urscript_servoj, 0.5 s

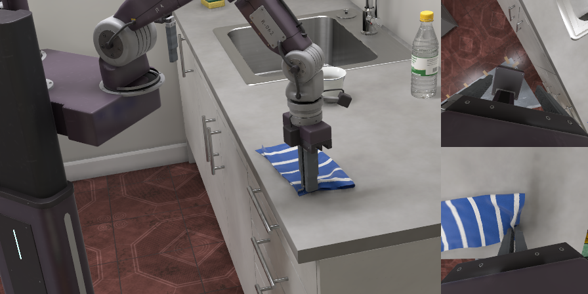R joints 87 48 93 -1 38 -54, 81 -614 18, -1 -2 -100, -53 -85 2, 7. L joints -36 24 109 0 47 36, 343 -24 128, 0 0 -100, 0 -100 0, 110. Torso joints 733. Camera -1067 -1239 787, 72 53 -46, 55 -83 -9
servoj([1.5131, 0.8453, 1.6168, -0.0223, 0.6577, -0.9405]) # right
rq_move(240) # right
servoj([-0.6361, 0.4170, 1.9109, 0.0009, 0.8148, 0.6355]) # left
rq_move(0) # left
set_torso([0.733])

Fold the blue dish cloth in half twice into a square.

servoj([1.5133, 0.8576, 1.6129, -0.0222, 0.6502, -0.9407]) # right
rq_move(245) # right
servoj([-0.6372, 0.4177, 1.9092, 0.0004, 0.8160, 0.6370]) # left
